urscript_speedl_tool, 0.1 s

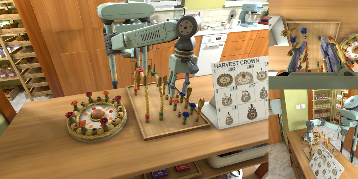R 168 331 498, -2 100 -1, -97 -2 -22, 49. Base. Camera 522, -2 54 84, 100 4 0

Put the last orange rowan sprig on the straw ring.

speedl(in_tool([-0.167, -0.110, 0.050, 0.07, -0.01, 0.01]), a=5)
rq_move(152)
set_base([0.000, 0.000, 0.00])
